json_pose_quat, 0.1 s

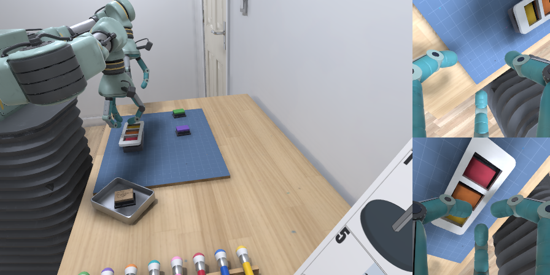R 404 -27 72, 0 -3 -100, -98 -19 1, 26, tips 0 -21 133, 18 10 133, -18 11 132. L 388 168 126, 10 -33 -94, 17 -92 34, 65, tips 0 40 147, 35 -20 146, -35 -20 147. Base. Camera 668 -758 412, -3 88 -47, 100 2 -3
{"right": {"position": [0.404, -0.027, 0.072], "rotation": [0.013, 0.771, -0.637, 0.011], "gripper": 0.026, "thumb": [0.000, -0.021, 0.133], "index": [0.018, 0.010, 0.133], "middle": [-0.018, 0.011, 0.132]}, "left": {"position": [0.388, 0.168, 0.126], "rotation": [0.172, 0.980, 0.095, 0.032], "gripper": 0.065, "thumb": [0.000, 0.040, 0.147], "index": [0.035, -0.020, 0.146], "middle": [-0.035, -0.020, 0.147]}, "base": [0.000, 0.000, 0.000]}

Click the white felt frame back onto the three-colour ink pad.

{"right": {"position": [0.412, -0.028, 0.087], "rotation": [0.004, 0.773, -0.634, 0.001], "index": [0.018, 0.010, 0.132], "middle": [-0.019, 0.011, 0.132]}, "left": {"position": [0.388, 0.168, 0.125], "thumb": [0.000, 0.041, 0.147], "middle": [-0.035, -0.021, 0.146]}}
